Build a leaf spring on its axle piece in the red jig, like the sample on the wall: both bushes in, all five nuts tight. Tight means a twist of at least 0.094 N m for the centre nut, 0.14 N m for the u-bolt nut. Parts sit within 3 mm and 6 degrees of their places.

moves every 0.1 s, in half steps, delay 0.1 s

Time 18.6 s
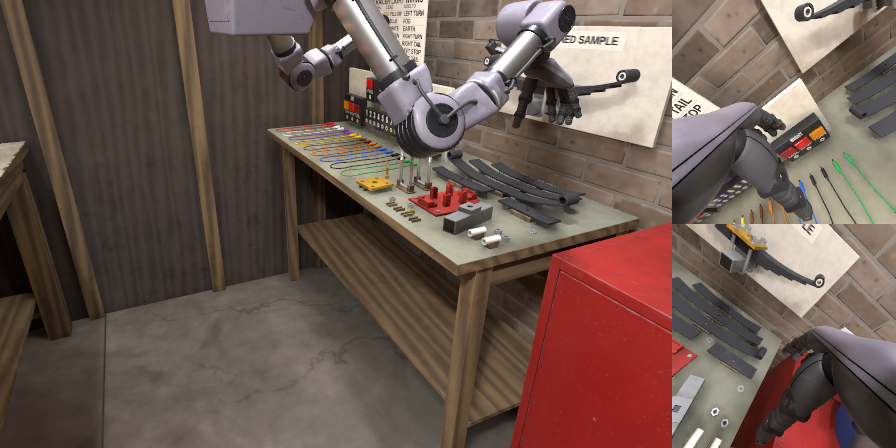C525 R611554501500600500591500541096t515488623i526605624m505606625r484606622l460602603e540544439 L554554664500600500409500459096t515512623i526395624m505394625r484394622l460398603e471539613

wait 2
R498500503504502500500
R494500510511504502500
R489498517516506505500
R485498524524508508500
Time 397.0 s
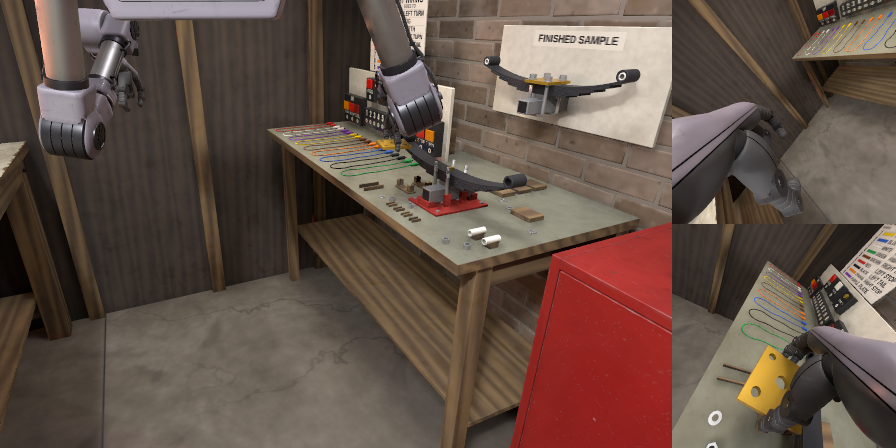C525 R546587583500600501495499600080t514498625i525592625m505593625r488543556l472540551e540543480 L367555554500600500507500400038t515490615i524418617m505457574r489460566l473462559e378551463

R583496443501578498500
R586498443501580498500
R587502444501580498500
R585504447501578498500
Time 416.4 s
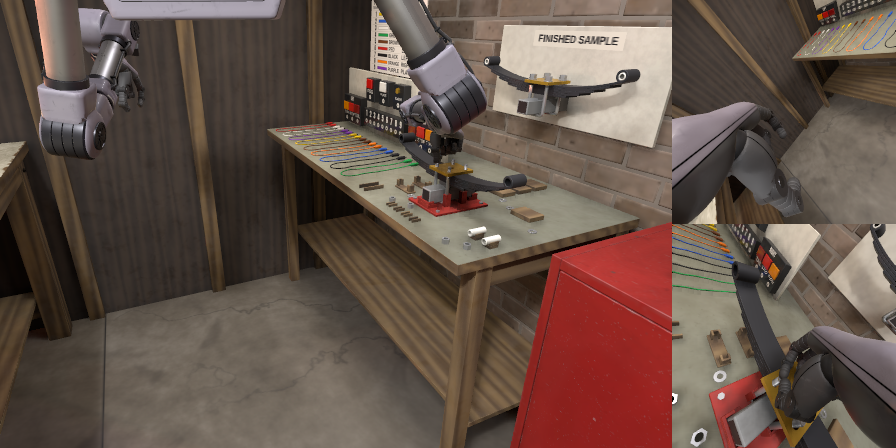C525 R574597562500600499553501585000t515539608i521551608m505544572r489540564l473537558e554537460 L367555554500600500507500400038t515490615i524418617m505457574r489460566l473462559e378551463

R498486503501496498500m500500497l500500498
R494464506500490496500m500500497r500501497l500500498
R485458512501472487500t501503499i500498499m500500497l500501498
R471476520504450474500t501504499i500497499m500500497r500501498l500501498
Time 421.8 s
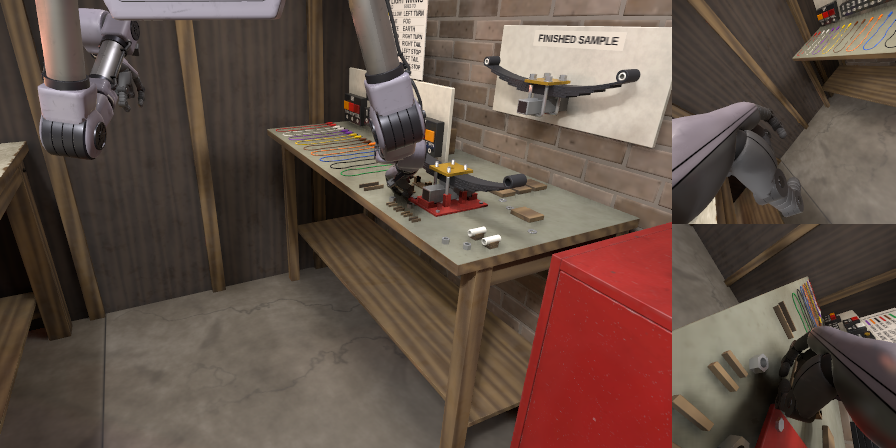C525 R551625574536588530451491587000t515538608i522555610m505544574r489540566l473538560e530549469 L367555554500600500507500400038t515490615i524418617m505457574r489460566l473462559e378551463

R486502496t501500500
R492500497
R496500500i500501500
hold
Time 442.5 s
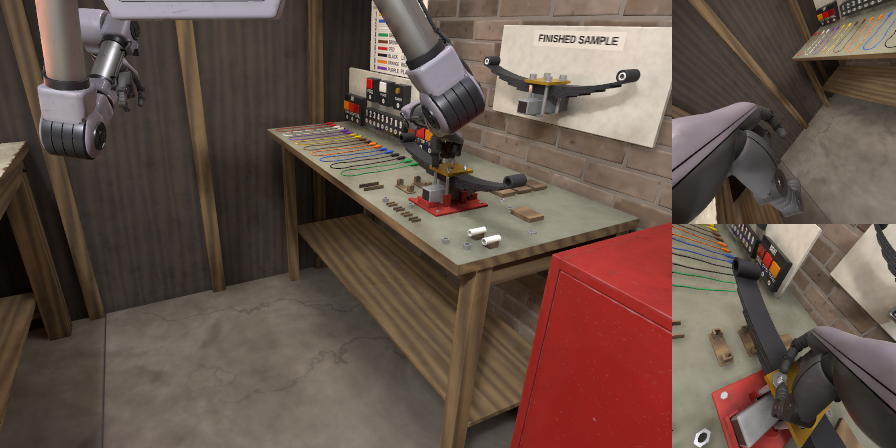C525 R574599562497600500553501585009t515529609i522560609m505545563r488542556l472540551e554537460 L367555554500600500507500400038t515490615i524418617m505457574r489460566l473462559e378551463

Rt499498500i500502500
Rt500497500i501505500m500499504r500499503l500499503
Rt500497500i500506500m500498507r500498506l500499504
Rm500498508r500497507l501498505
Rm500500506r500499506l500499505
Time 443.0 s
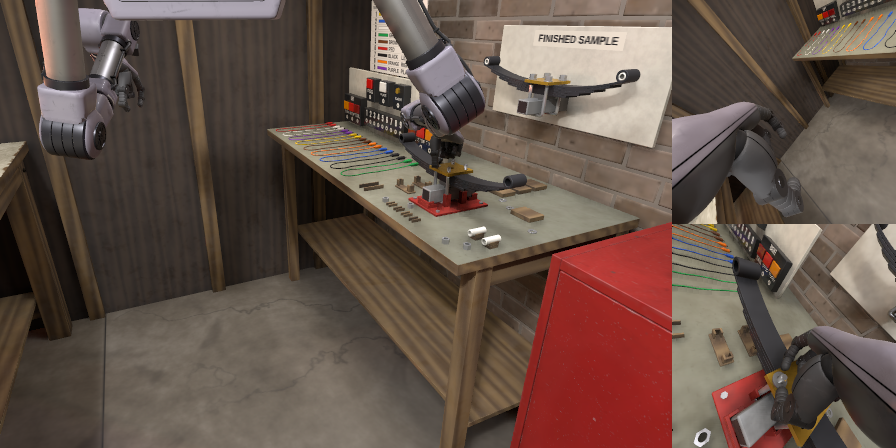C525 R574599562497600500553501585013t515527609i523565610m505543568r489541560l473539555e553537460 L367555554500600500507500400038t515490615i524418617m505457574r489460566l473462559e378551463

Rm500501505r500500504
hold
Rm500500502r500500502l500500501
Rl500500501
hold
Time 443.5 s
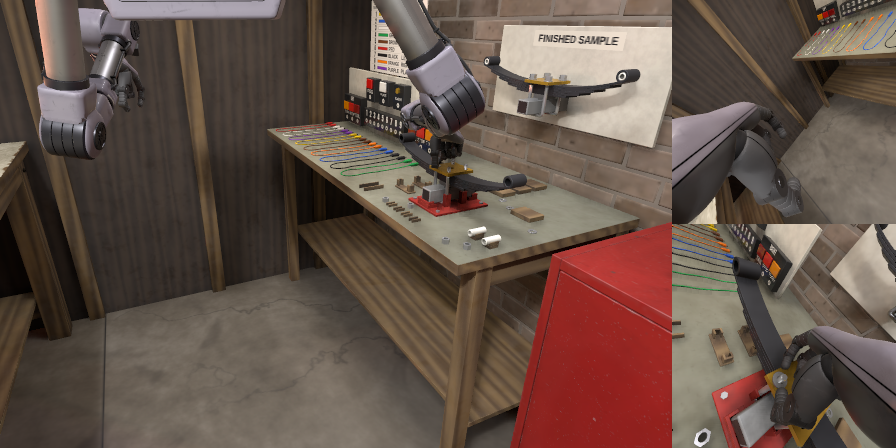C525 R574599562497600500553501585015t515526609i523567610m505544574r489540566l473538559e553537460 L367555554500600500507500400038t515490615i524418617m505457574r489460566l473462559e378551463

hold
R499470497
R495442492
R481434469
R461450445
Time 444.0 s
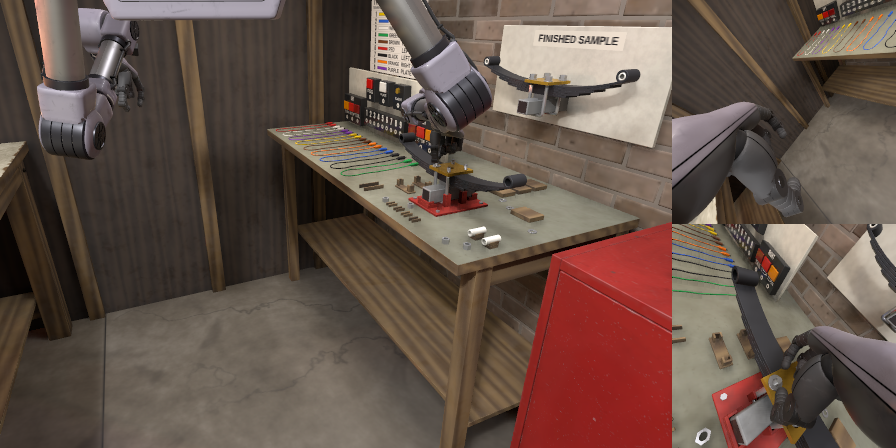C525 R573592561498600501553501585015t515526609i523567610m505543574r489540566l473538559e560532456 L367555554500600500507500400038t515490615i524418617m505457574r489460566l473462559e378551463

R457472437
R465488450
R482498472
hold
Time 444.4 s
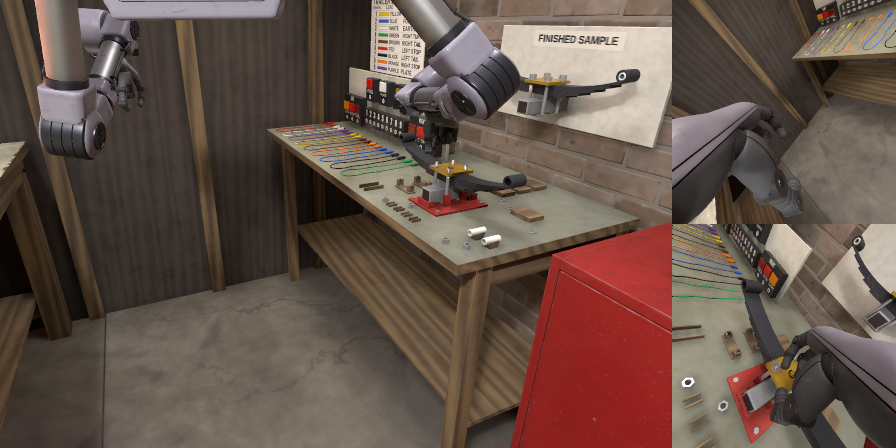C525 R566586550498600501553501585015t515526609i523567610m505543574r489540566l473538559e563528448 L367555554500600500507500400038t515490615i524418617m505457574r489460566l473462559e378551463

R500500500
hold
hold
B498495500
B495485501
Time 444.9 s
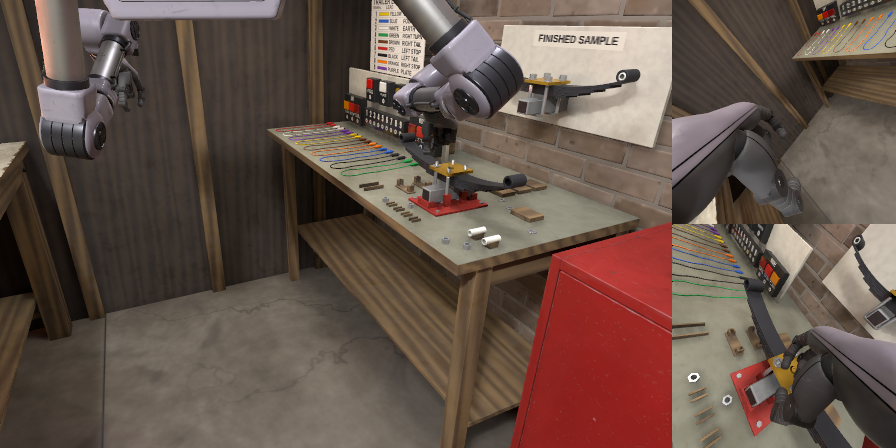C525 R565586549497600500553501585015t515526609i523567610m505543574r489540566l473538559e564527446 L367555554500600500507500400038t515490615i524418617m505457574r489460566l473462559e379551463

B490473501
B486464501
B483455501
B481447502
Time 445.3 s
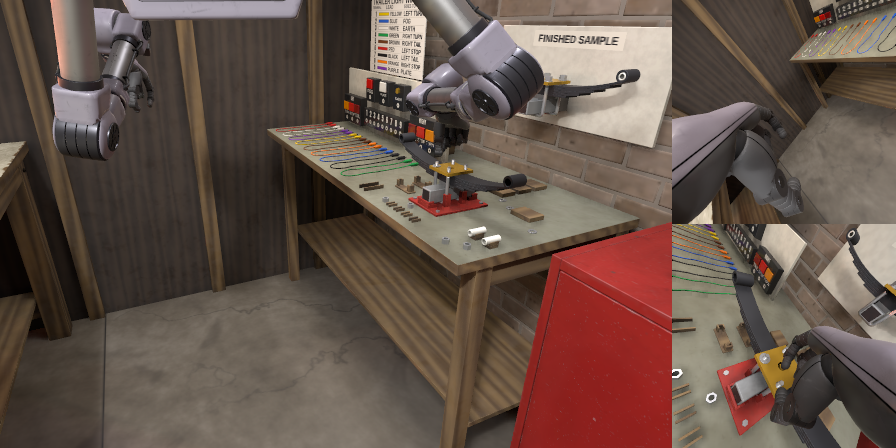C525 R575586547497600500553501585015t515526609i523567610m505543574r489540566l473538559e573527444 L377555551500600500507500400038t515490615i524418617m505457574r489460566l473462559e388551460

B479441502
B477438503
B476434503
B476435502
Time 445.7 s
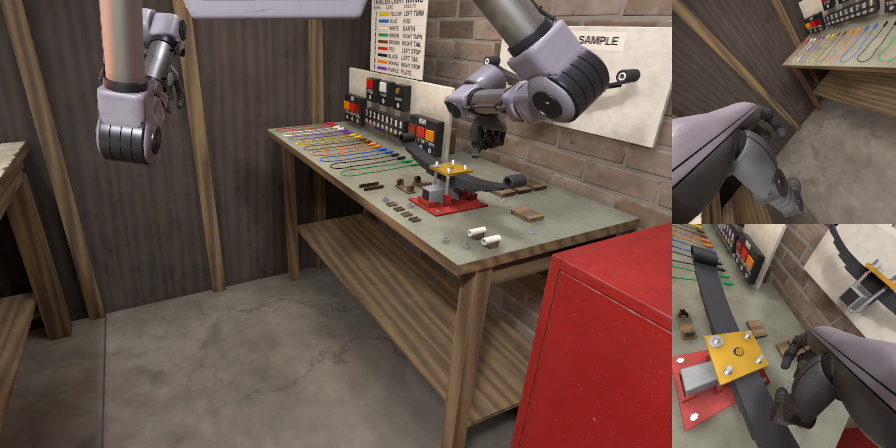C525 R602586540497600500552501585015t515526609i523567610m505543574r489540566l473538559e604527436 L404555543500600500508500400038t515490615i524418617m505457574r489460566l473462559e419551451

B477437502
B478441502
B480446502
B483454502
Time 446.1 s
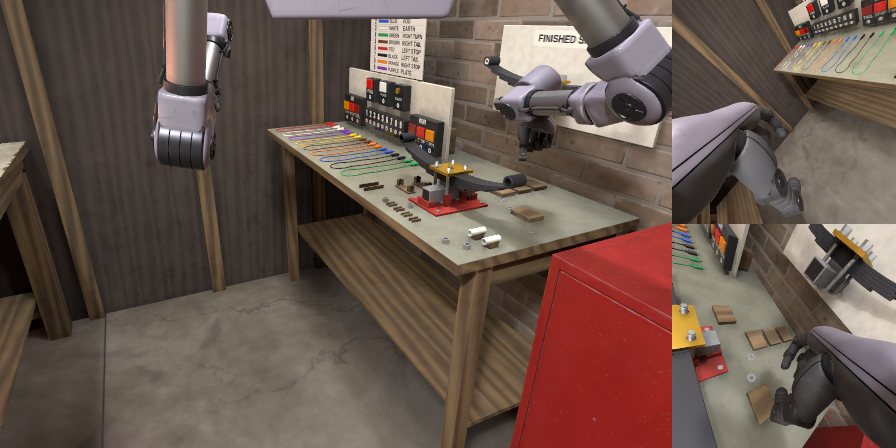C525 R628586533497600500552501586015t515526609i523567610m505543574r489540566l473538559e630527430 L430555535500600500508500400038t515490615i524418617m505457574r489460566l473462559e445551443

B486463502
B490472501
B493482500
hold
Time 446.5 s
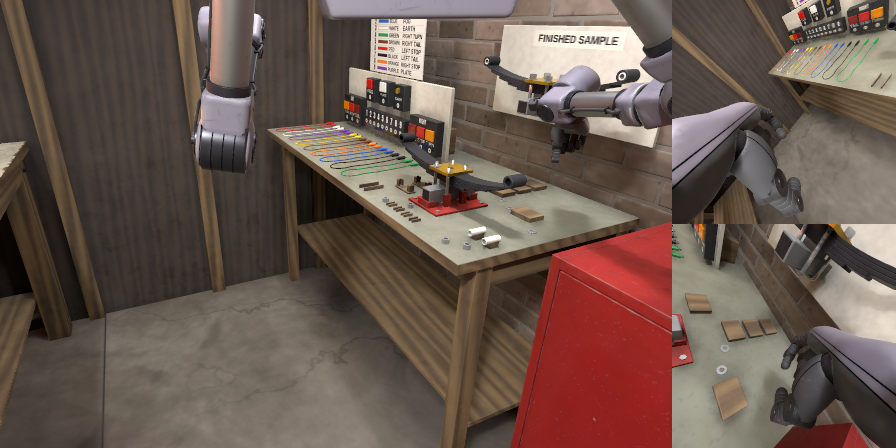C525 R643586529497600500551501586015t515526609i523567610m505543574r489540566l473538559e643527427 L444555530500600500509500400038t515490615i524418617m505457574r489460566l473462559e458551440

hold
hold
hold
hold
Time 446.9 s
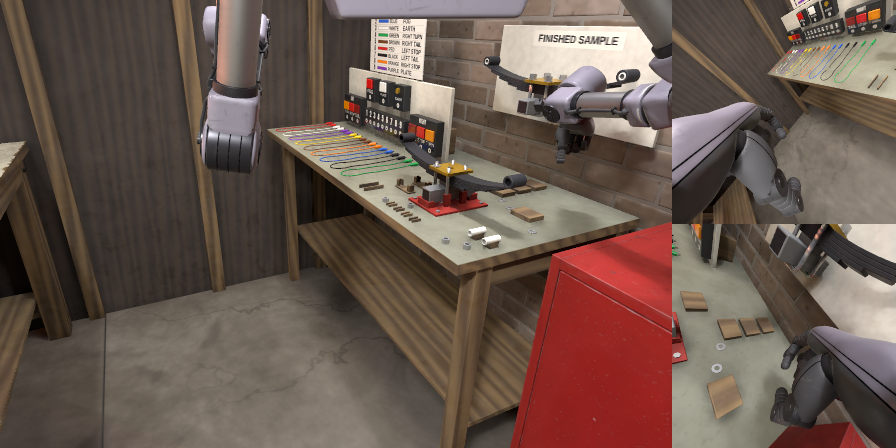C525 R643586529497600500551501586015t515526609i523567610m505543574r489540566l473538559e643527426 L445555530500600500509500400038t515490615i524418617m505457574r489460566l473462559e458551439

hold
R490518489500492500500
R480540476500482500500
R462568459501470498500
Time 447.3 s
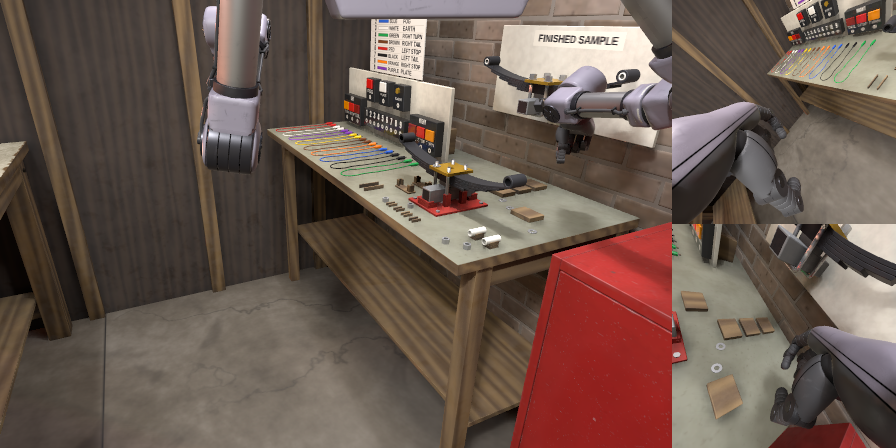C525 R642588528497600500548501588015t515526609i523567610m505543574r489540566l473538559e641529424 L445555530500600500509500400038t515490615i524418617m505457574r489460566l473462559e458551439

R453584451501462498500
R449594446501458498500
R453596447501458498500
R458590450501460498500
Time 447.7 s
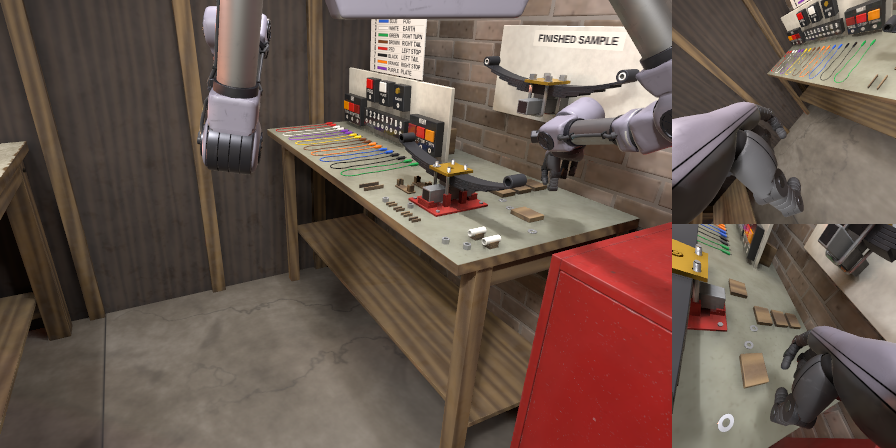C525 R634603519499600500527500596015t515526609i523567610m505543574r489540566l473538559e632534417 L445555530500600500509500400038t515490615i524418617m505457574r489460566l473462559e458551439

R463580458501466498500
R477560473500480500500
R489542488500492500500
R497522498
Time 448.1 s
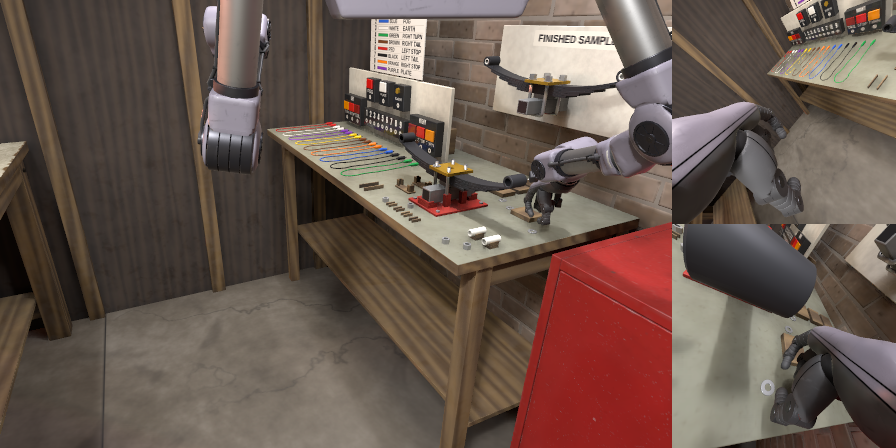C525 R626620511500600500504500600015t515526609i523567610m505543574r489540566l473538559e622538413 L445555530500600500509500400038t515490615i524418617m505457574r489460566l473462559e458551439

hold
hold
hold
hold
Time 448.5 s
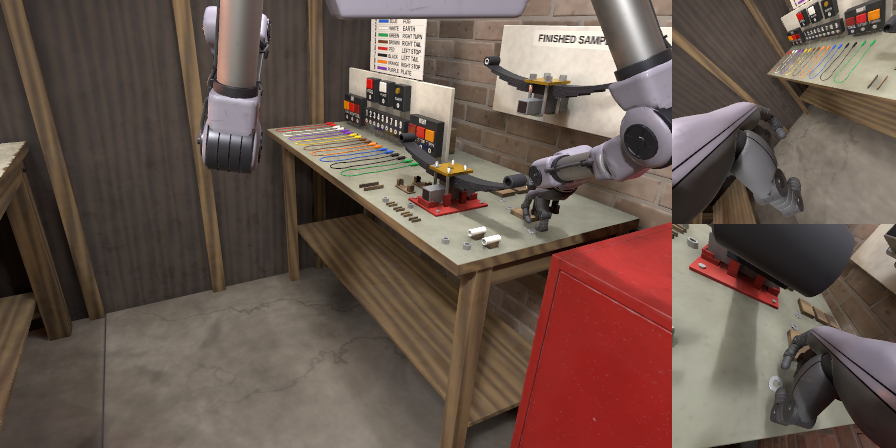C525 R626623510500600500503500600015t515526609i523567610m505543574r489540566l473538559e620539413 L445555530500600500509500400038t515490615i524418617m505457574r489460566l473462559e458551439

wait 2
R501508498
R501516498499500502500
R501514498
hold
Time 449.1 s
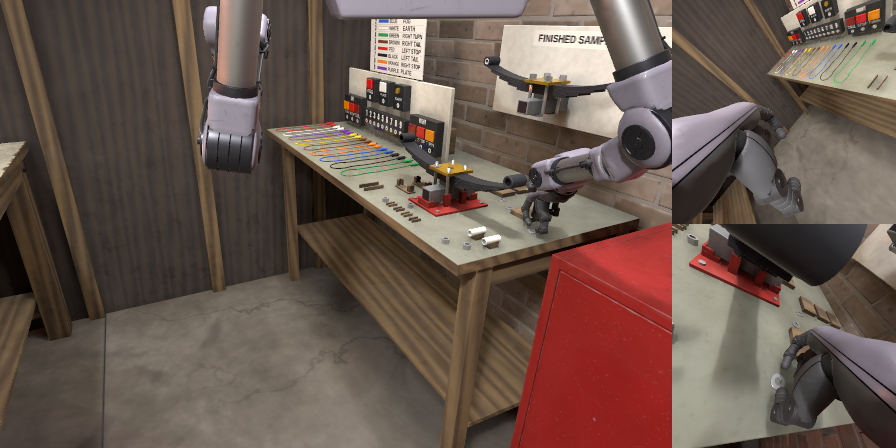C525 R626625510499600500503500600015t515526609i523567610m505543574r489540566l473538559e619540414 L445555530500600500509500400038t515490615i524418617m505457574r489460566l473462559e458551439

hold
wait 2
R500504500
R500506500
R500508500
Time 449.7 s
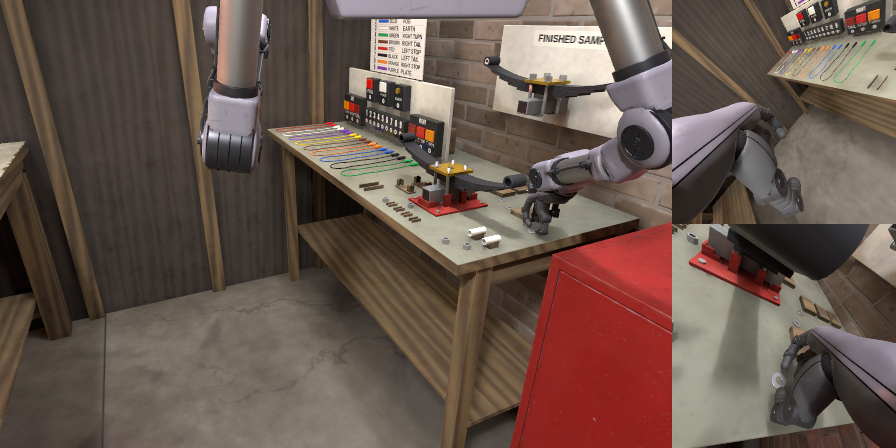C525 R626626510499600500503500600015t515526609i523567610m505543574r489540566l473538559e619540414 L445555530500600500509500400038t515490615i524418617m505457574r489460566l473462559e458551439

R501508498
hold
R500500500
hold
Rt501501500
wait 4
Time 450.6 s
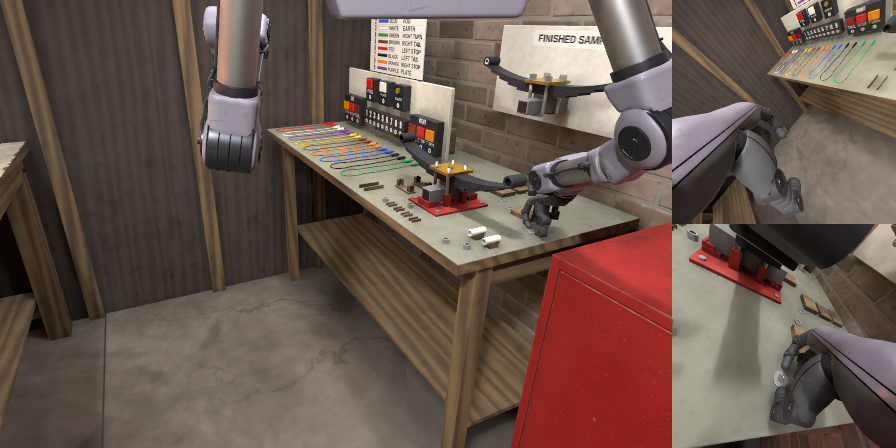C525 R626627510499600500503500600014t516527608i523567609m505543574r489540566l473538559e619540415 L445555530500600500509500400038t515490615i524418617m505457574r489460566l473462559e458551439

Rt500503500i500496500
Rt500504500i500495500
hold
Rt499503500i499495500
Rt499497500i500499500
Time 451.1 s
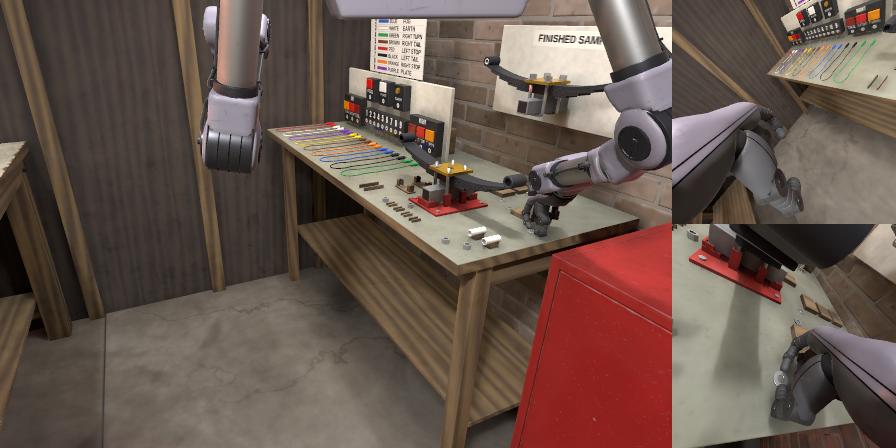C525 R626627510499600500503500600008t516530609i522562610m505543574r489540566l473538559e619540415 L445555530500600500509500400038t515490615i524418617m505457574r489460566l473462559e458551439

Rt500500499i500498499m500500499r500500499l500500499
Rt501502498i500497498m500500497r500500497l500500497
R500480500t501505498i500495498
R500450500m500500497r500500497
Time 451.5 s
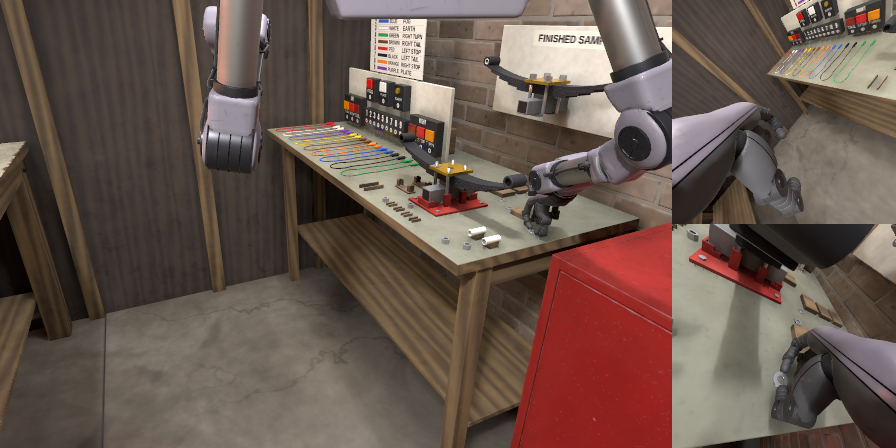C525 R626625510499600500503500600009t515529608i522561609m505544572r489540564l473538557e619540414 L445555530500600500509500400038t515490615i524418617m505457574r489460566l473462559e458551439

R503414499m500500497r500500497l500500498
R502386501t501506499m500500497l500500498
R497370508500496500500m500500497r500500497l500500498
R492364516500492500500i500495498m500500497r500500497l500500498
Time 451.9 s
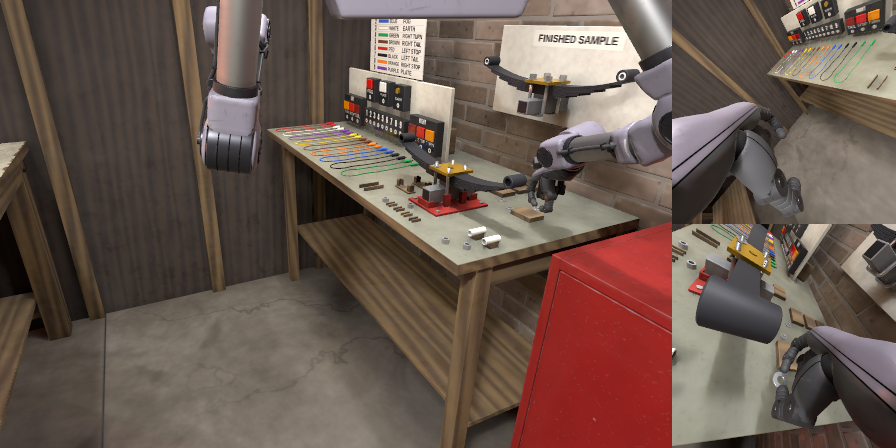C525 R626604510500600500502500600008t515529609i522561610m505544568r489540561l473538555e633529409 L445555530500600500509500400038t515490615i524418617m505457574r489460566l473462559e457551439

R471392543500476500500
R448430576499454502500m500500497r500501497l500501498
R427462601499438502500
R420480608500430500500
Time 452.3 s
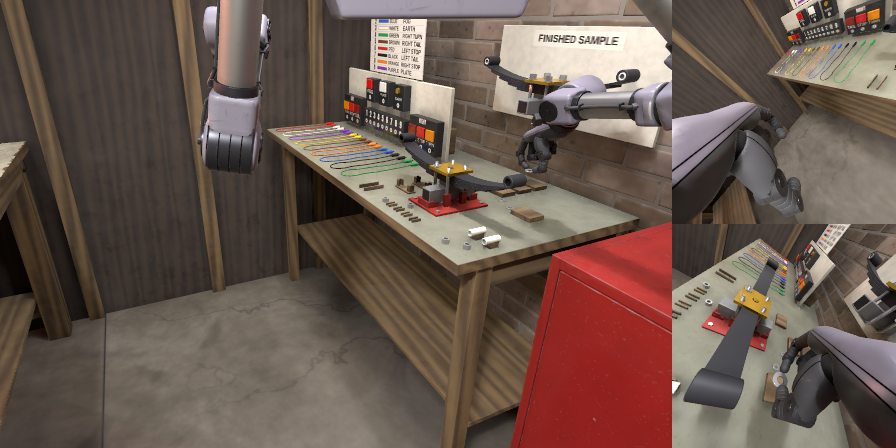C525 R617587524500600500474500597008t515529609i522561610m505544565r488541557l473538553e640529422 L445555530500600500509500400038t515490615i524418617m505457574r489460566l473462559e458551439

R415494605500430500500t501505497m500501498r500501499l500501499
R413500604499430502500
R418500600499432502500
R423500593500434500500t501505498r500501499l500501499
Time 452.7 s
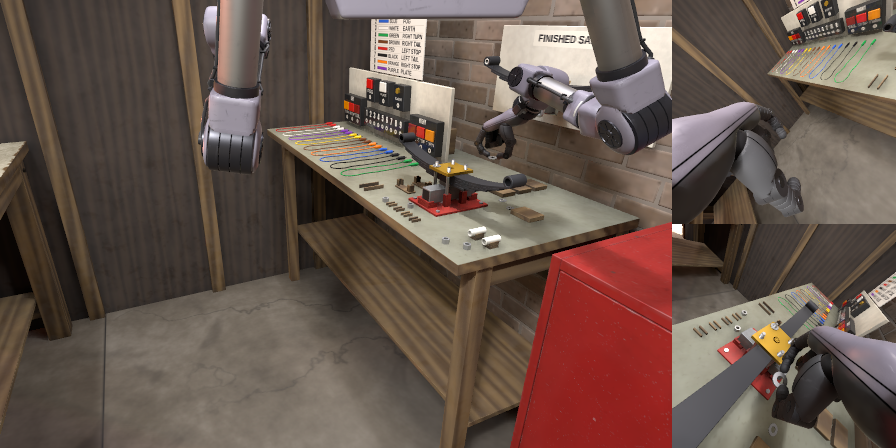C525 R600587545500600499431501573008t515530608i522560609m505545563r488542556l472539552e620544449 L445555530500600500509500400038t515490615i524418617m505457574r489460566l473462559e458551439

R442508570500450500500t501505499i500495498
R464520541500470500500r500501500
R488522516500486500500
R497514508
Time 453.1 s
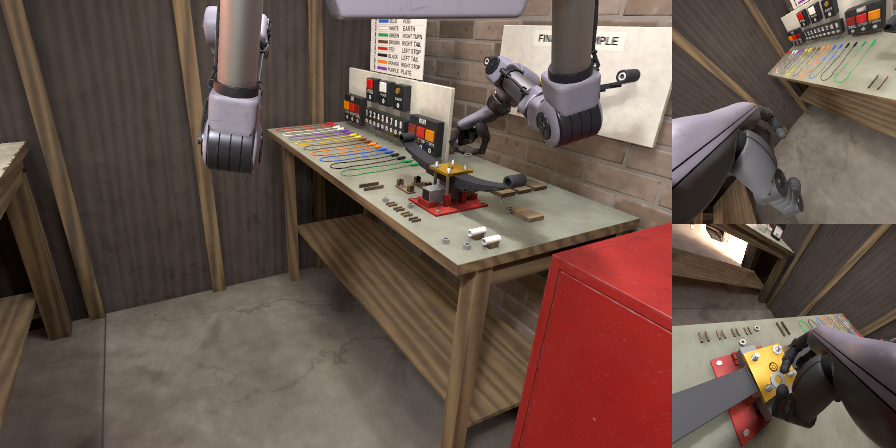C525 R591590556500600499415500553008t515530609i522560610m505545563r488543556l472540551e609546466 L445555530500600500509500400038t515490615i524418617m505457574r489460566l473462559e458551439

R500506504
R499502502
R498500499
hold
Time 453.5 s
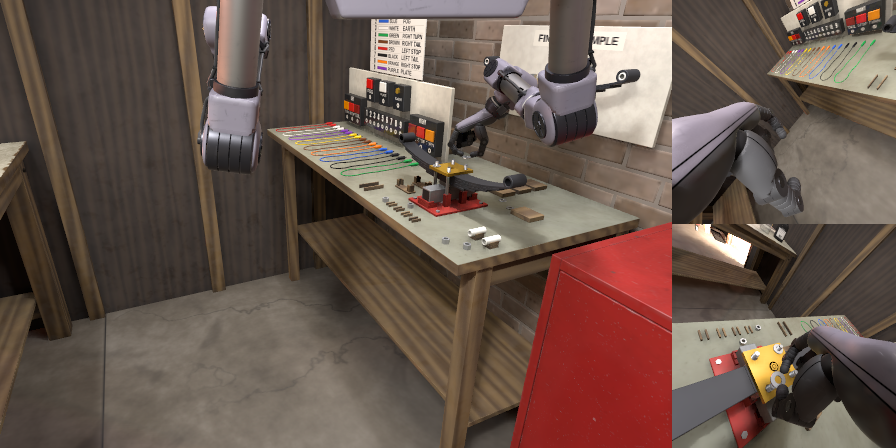C525 R591591556500600499415500552008t515530609i522560610m505545563r488543556l472540551e608546466 L445555530500600500509500400038t515490615i524418617m505457574r489460566l473462559e458551439

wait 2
R499502502
R501506503
R501510503498500499500
R502510504
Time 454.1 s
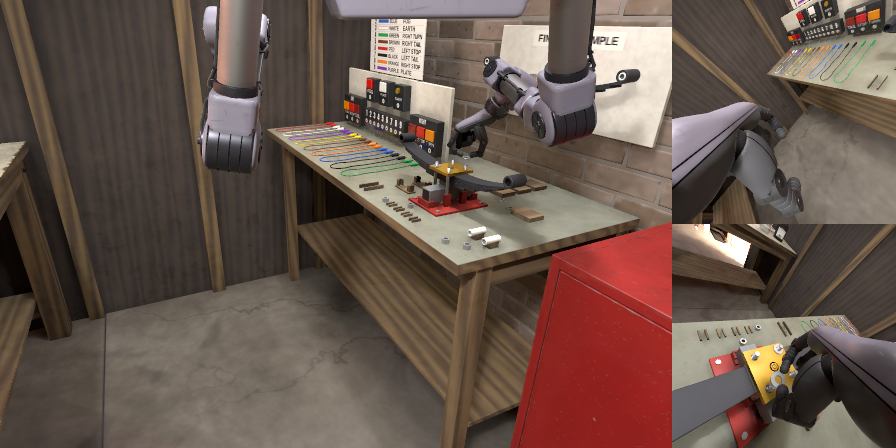C525 R591591556500600499415500553008t515530609i522560610m505545563r488543556l472540551e608546466 L445555530500600500509500400038t515490615i524418617m505457574r489460566l473462559e458551439

R501510503
R502510504498500499500
R502512501
R501512503497500501500
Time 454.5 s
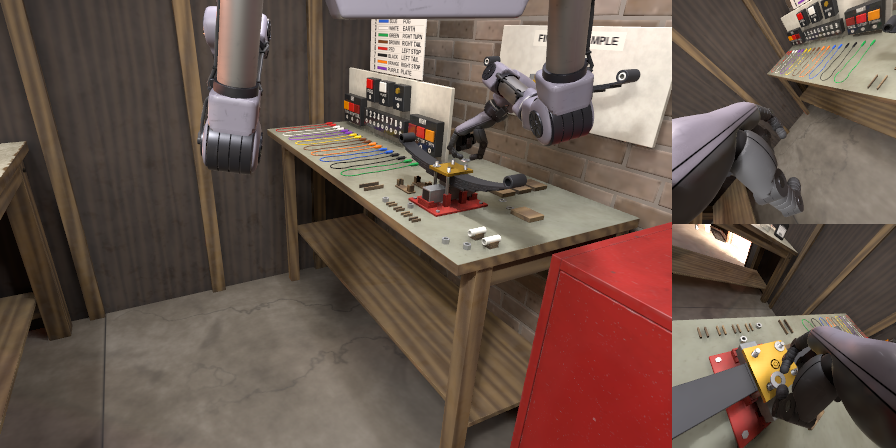C525 R591594557500600497415502553008t515530609i522560610m505545563r488543556l472540551e607545468 L445555530500600500509500400038t515490615i524418617m505457574r489460566l473462559e458551439

R502512501
R502512501
R500512500
R500512500
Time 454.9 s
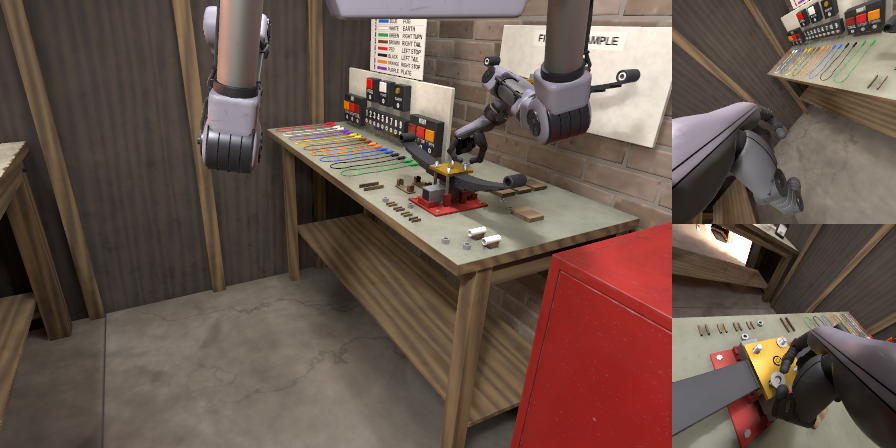C525 R592596557500600496415502552008t515530609i522560610m505545563r488543556l472540551e606545469 L445555530500600500509500400038t515490615i524418617m505457574r489460566l473462559e458551439

R500512500
R500512500
R500512500
R502512501
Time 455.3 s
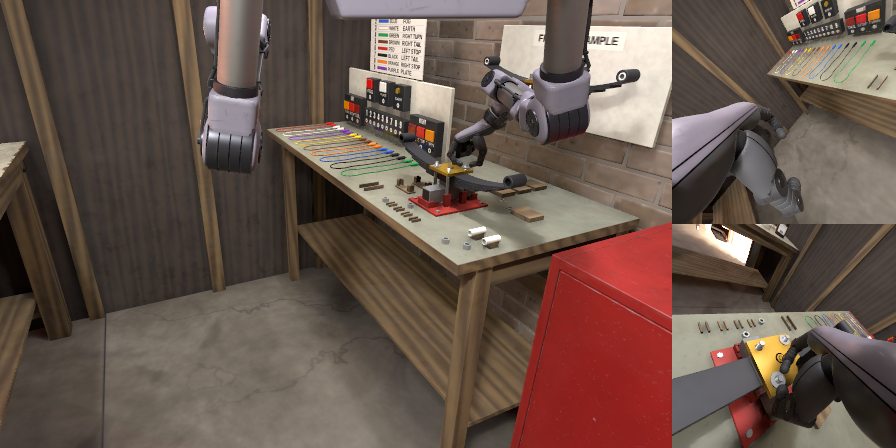C525 R591598557500600496415502552008t515530609i522560610m505545563r488543556l472540551e606545469 L445555530500600500509500400038t515490615i524418617m505457574r489460566l473462559e458551439

R502508501
R500500500
hold
hold
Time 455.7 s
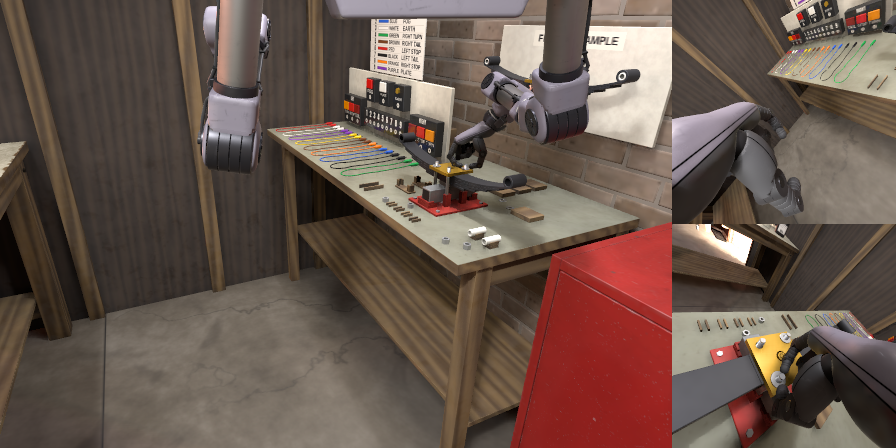C525 R592599557500600496415502552008t515530609i522559610m505545563r488543556l472540551e606545469 L445555530500600500509500400038t515490615i524418617m505457574r489460566l473462559e458551439

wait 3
Rt501504498i500497498
Rt500501500i500499500
Rt500499500i500501500
hold
Rt500498500i500502500
Rt500497500i500505500m500499504r500499503l500499503
Rt500496500i500506500m500500506r500498506l501498505
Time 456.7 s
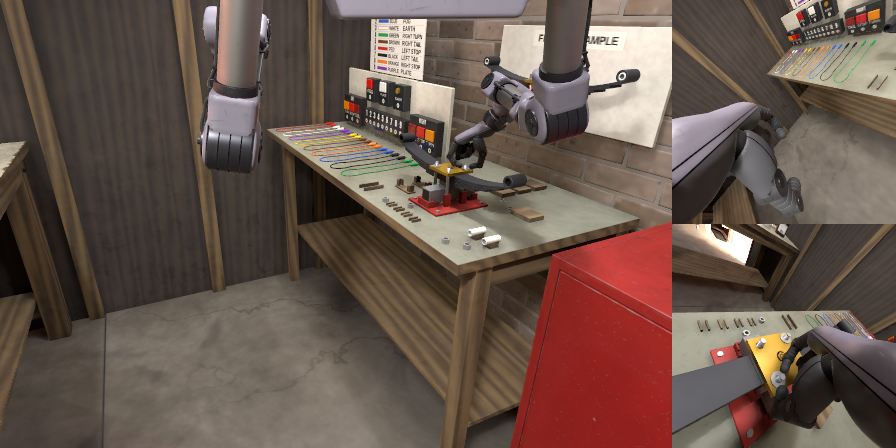C525 R592599557500600497415502553010t515528609i522562610m505544564r488543556l472540551e606545469 L445555530500600500509500400038t515490615i524418617m505457574r489460566l473462559e458551439

Rt500498500m500500506r500497507l501498506
Rm500500506r500498506l500499505
Rm500499505r500499504
Rm500499504r500500503l500500502
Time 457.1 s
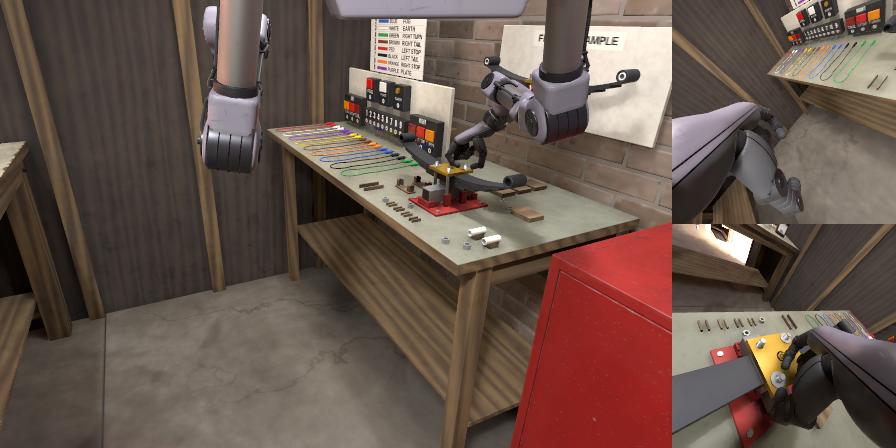C525 R592599557500600497415502553014t515526609i523566610m505544572r489540564l473538558e606545469 L445555530500600500509500400038t515490615i524418617m505457574r489460566l473462559e458551439

hold
Rm500500501
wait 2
R510484504500504500500
R523474505501510498500
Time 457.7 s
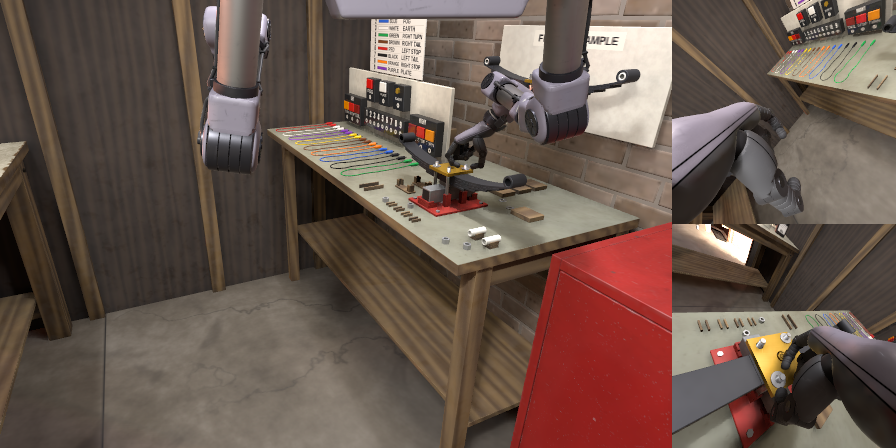C525 R592598557500600497415502553014t515526609i523566610m505543574r489540566l473538559e606545469 L445555530500600500509500400038t515490615i524418617m505457574r489460566l473462559e458551439

R555504511501524498500
R580548515503536499500
R597574519502546501500
R599576520504548500500
